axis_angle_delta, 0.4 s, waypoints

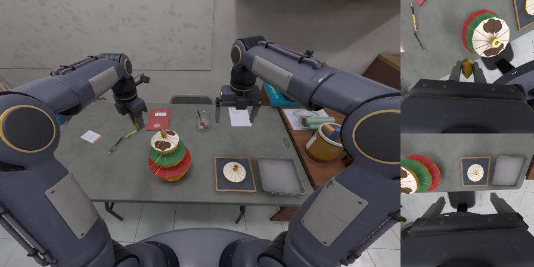R 464 -134 409, 0 0 -100, 0 -100 0, 110. L 500 223 360, 0 0 -100, -63 -78 1, 27. Base. Camera 51 -2 801, 66 -2 -75, -3 -100 0

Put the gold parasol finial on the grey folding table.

right position: 0.5 4.6 -0.6; gripper: 7.0
left position: 0.9 9.5 -2.9; rotation: 1.00 -0.03 0.02 0.2; gripper: 2.4
base: 0.0 0.0 0.0
